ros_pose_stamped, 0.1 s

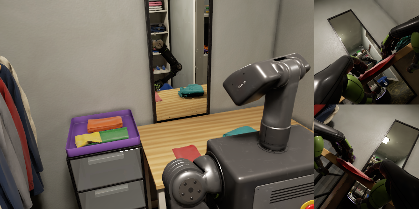R 438 -43 780, 76 38 -53, 48 24 85, 64, tips 15 8 125, 21 87 125, 4 87 125, -12 84 122, -27 86 109. L 435 60 781, 78 -33 -53, -49 21 -85, 61, tips 15 -12 124, 21 -93 125, 4 -84 125, -12 -83 122, -26 -82 111. Base. Camera -412 358 1580, 90 -17 -40, -21 -98 -6
right_pose: {position: {x: 0.4375, y: -0.0434, z: 0.7795}, orientation: {x: 0.460, y: 0.744, z: 0.412, w: 0.255}}
right_gripper: {position: 0.0642}
right_thumb: {thumb_x: 0.0150, thumb_y: 0.0079, thumb_z: 0.1245}
right_index: {index_x: 0.0209, index_y: 0.0867, index_z: 0.1254}
right_middle: {middle_x: 0.0039, middle_y: 0.0875, middle_z: 0.1253}
right_ring: {ring_x: -0.0122, ring_y: 0.0839, ring_z: 0.1218}
right_little: {little_x: -0.0275, little_y: 0.0855, little_z: 0.1092}
left_pose: {position: {x: 0.4350, y: 0.0601, z: 0.7806}, orientation: {x: -0.483, y: 0.730, z: -0.403, w: 0.266}}
left_gripper: {position: 0.0609}
left_thumb: {thumb_x: 0.0152, thumb_y: -0.0123, thumb_z: 0.1242}
left_index: {index_x: 0.0209, index_y: -0.0926, index_z: 0.1255}
left_middle: {middle_x: 0.0040, middle_y: -0.0839, middle_z: 0.1255}
left_ring: {ring_x: -0.0123, ring_y: -0.0829, ring_z: 0.1217}
left_little: {little_x: -0.0265, little_y: -0.0825, little_z: 0.1110}
base: {forward: 0.0000, left: 0.0000, turn_left: 0.000}

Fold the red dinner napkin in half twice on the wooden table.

right_pose: {position: {x: 0.4405, y: -0.0424, z: 0.7863}, orientation: {x: 0.460, y: 0.744, z: 0.413, w: 0.255}}
right_gripper: {position: 0.0455}
right_thumb: {thumb_x: 0.0150, thumb_y: 0.0174, thumb_z: 0.1245}
right_index: {index_x: 0.0209, index_y: 0.0755, index_z: 0.1254}
right_middle: {middle_x: 0.0039, middle_y: 0.0763, middle_z: 0.1253}
right_ring: {ring_x: -0.0122, ring_y: 0.0748, ring_z: 0.1218}
right_little: {little_x: -0.0275, little_y: 0.0769, little_z: 0.1093}
left_pose: {position: {x: 0.4377, y: 0.0588, z: 0.7860}, orientation: {x: -0.483, y: 0.730, z: -0.403, w: 0.266}}
left_gripper: {position: 0.0567}
left_thumb: {thumb_x: 0.0152, thumb_y: -0.0177, thumb_z: 0.1238}
left_index: {index_x: 0.0209, index_y: -0.0871, index_z: 0.1255}
left_middle: {middle_x: 0.0040, middle_y: -0.0824, middle_z: 0.1249}
left_ring: {ring_x: -0.0128, ring_y: -0.0819, ring_z: 0.1217}
left_little: {little_x: -0.0275, little_y: -0.0845, little_z: 0.1089}
base: {forward: -0.0002, left: 0.0000, turn_left: 0.000}
